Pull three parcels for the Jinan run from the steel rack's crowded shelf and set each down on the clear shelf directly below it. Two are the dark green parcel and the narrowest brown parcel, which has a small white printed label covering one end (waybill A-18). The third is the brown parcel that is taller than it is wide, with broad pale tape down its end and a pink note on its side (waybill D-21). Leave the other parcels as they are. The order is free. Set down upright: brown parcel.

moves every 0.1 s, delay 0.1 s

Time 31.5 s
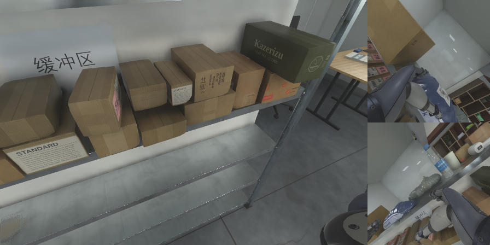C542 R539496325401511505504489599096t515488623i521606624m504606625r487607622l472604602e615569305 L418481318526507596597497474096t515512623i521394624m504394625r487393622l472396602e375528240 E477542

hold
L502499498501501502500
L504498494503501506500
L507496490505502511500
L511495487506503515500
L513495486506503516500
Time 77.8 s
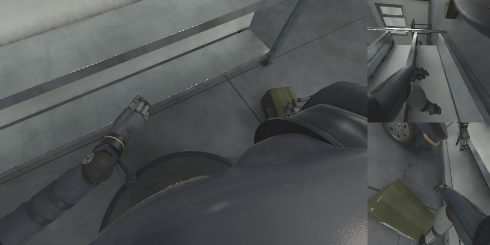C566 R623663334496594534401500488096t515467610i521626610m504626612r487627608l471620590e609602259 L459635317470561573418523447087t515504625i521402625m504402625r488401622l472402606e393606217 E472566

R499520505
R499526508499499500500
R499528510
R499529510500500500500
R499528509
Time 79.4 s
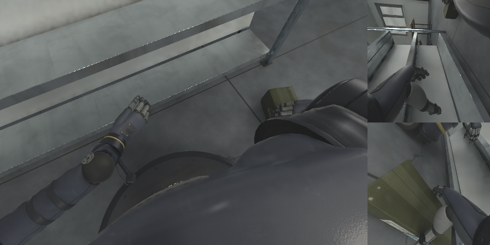C566 R622684340496594534401500488096t515473614i521620615m504619618r488619614l472612597e605606275 L459635317470561573418523447087t515504625i521402625m504402625r488401622l472402606e393606217 E472566

Ri500495503m500495503r500495503l500496503
Ri500495503m500495503r500494503l500496503
Ri500500501m500495503r500495503l500496503
Ri500501500m500495503r500496503l500495503
Rm500495503r500496503l500496503
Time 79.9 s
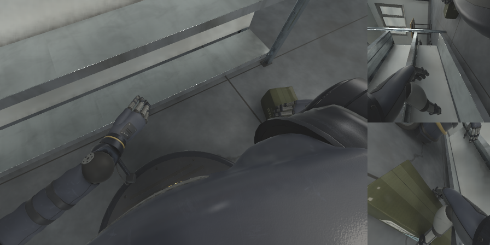C566 R621684340496594534401500488096t515468611i521616619m504611623r488611619l472605602e605606275 L459635317470561573418523447087t515504625i521402625m504402625r488401622l472402606e393606217 E472566

Ri500495502m501500500r500496502l500501500
Rt500507505i500491504m500497500
Rt500519510i500484506m500493500r500494502l500502499
Rt501532512i499477506m500489501r500493502
Rt502533510i499477505m500488501r500492502
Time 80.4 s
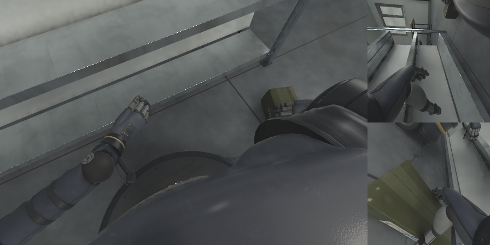C566 R621684340495594534401500488096t515476617i521612621m504608623r488608621l472605602e605606275 L459635317470561573419523447087t515504625i521402625m504402625r488401622l472402606e394606217 E472566

Rt502532508i499472507m500483503r500491502l500498501
Rt502534507l500497502
hold
hold
R500502500
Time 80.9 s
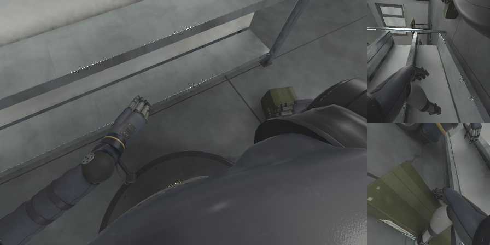C566 R622683340496594534401501487096t515479619i521612621m504609624r488608621l472602604e605606275 L459635317470561573419523447087t515504625i521402625m504402625r488401622l472402606e394606217 E472566

Rt501532506i500470507m500481502r500490502
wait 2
Rt500531506i499469508
hold
R500502500
Rt499530506i500467508
R500502500
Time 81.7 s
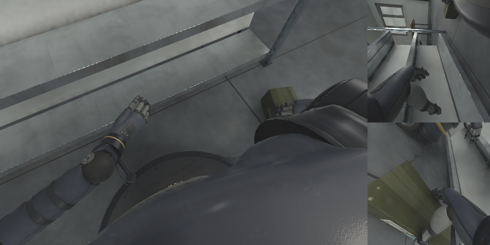C566 R622683340497594533401501487096t516479619i521613621m504608625r488608621l472601604e605606274 L459635317470561573418523447087t515504625i521402625m504402625r488401622l472402606e393606217 E472566

R500501500
R500500500
R500499500t499529506
R500498500
R500496500t498528506m500482502r500490503
R500495500
R500494500
R500493501t495528505i499467507r500490502
R500492501
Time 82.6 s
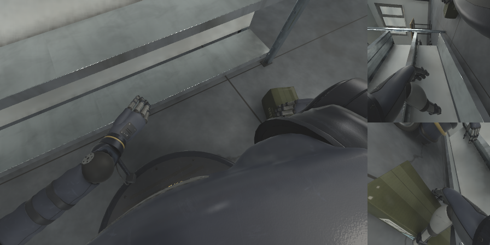C566 R621682340496594533401500488096t519478619i521612621m504607625r488607622l472601604e605605273 L459635317470561573418523447087t515504625i521402625m504402625r488401622l472402606e393606217 E472566

R500492500t493527505
R501490499
R501490500
R500491500t491527505i500469507r501490502
R500492500
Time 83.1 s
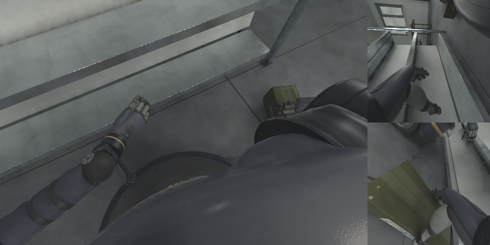C566 R622679340496594534401500488096t518478619i521611621m504607625r487607622l472601604e606605271 L459635317470561573418523447087t515504625i521402625m504402625r488401622l472402606e393606217 E472566

R500492500
R500492500
hold
hold
hold
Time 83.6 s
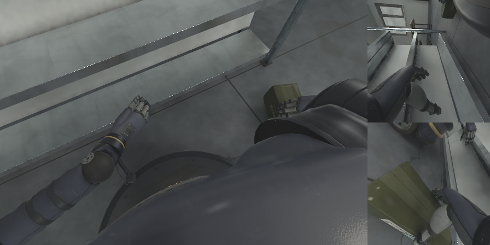C566 R621677340496594534401500488096t517478619i521612621m504607625r488607622l472601604e606605270 L459635317470561573418523447087t515504625i521402625m504402625r488401622l472402606e393606217 E472566

R499496502500501500500
R497495503500502500500
R494494505501503500500t491528505i500468507m501483501r501489503
R493494505501504500500
R492493507500505500500
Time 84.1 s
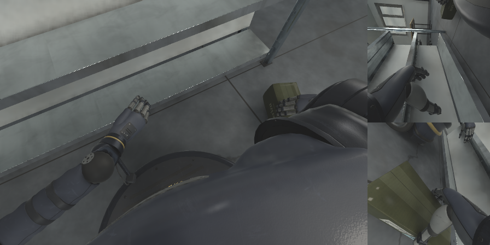C566 R619675342497594534400500493096t516478619i522611621m505608625r488607622l472601604e605606269 L459635317470561573418523447087t515504625i521402625m504402625r488401622l472402606e393606217 E472566

R491493508500506500500
R490493509501507500500
R490492509501509500500
R488491510500510500500
R487490511500510500500i499467507r500487502
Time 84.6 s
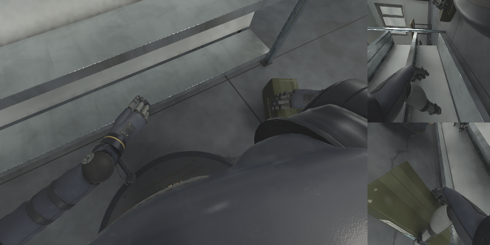C566 R614673347502594534400500507096t516478619i522611621m505608625r489607622l472601604e602609266 L459635317470561573418523447087t515504625i521402625m504402625r488401622l472402606e393606217 E472566

R487490512501510500500
R487490511501511500500
R486490511500512500500
R486490511500512500500
R487491512501511500500t494527505m500482501
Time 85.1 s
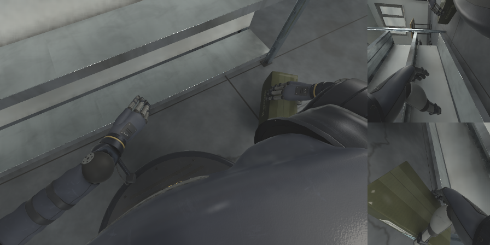C566 R606669354510594532405500530096t516478619i522611622m505607625r488607622l472601604e598612263 L459635317470561573418523447087t515504625i521402625m504402625r488401622l472402606e393606217 E472566

R487491511501511500500
R487491510500511500500
R487491510500511500500
R487490511501511500500
R487489511501512500500
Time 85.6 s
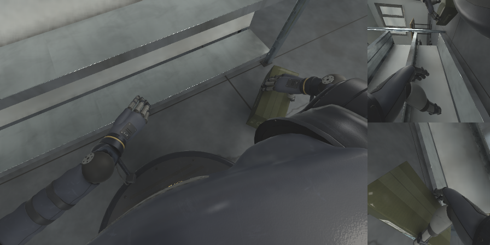C566 R600665360517594530413500550096t516478619i522611622m505607625r488606622l472601604e593616262 L459635317470561573418523447087t515504625i521402625m504402625r488401622l472402606e393606217 E472566

R487489512501512500500
R487489512500511500500
R487488512500511500500
R487487512501511500500t495527505i499470505m500484501
R486492511500512500500t505535502i499480495m499482497r499501499l501493503
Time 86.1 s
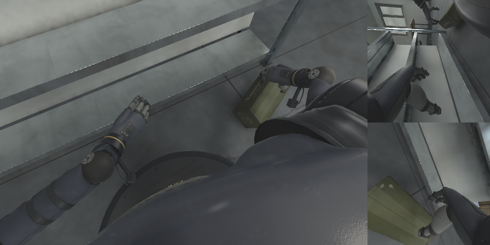C566 R593659367523594526426499567064t511505624i521578628m505590626r489595624l472601604e587619263 L459635317470561573418523447087t515504625i521402625m504402625r488401622l472402606e393606217 E472566

R486491512499511500500t505493500i500510497m499499499r499507498l500491504
R492493508500507500500t503499499m499495499r499502498l500498501
Rt501488498i500508500m500496501l500498501
R499500500500500500500i500496500m500495500r500497499l501491502
Rt500503500i500495500m500495500r500496500l500498501
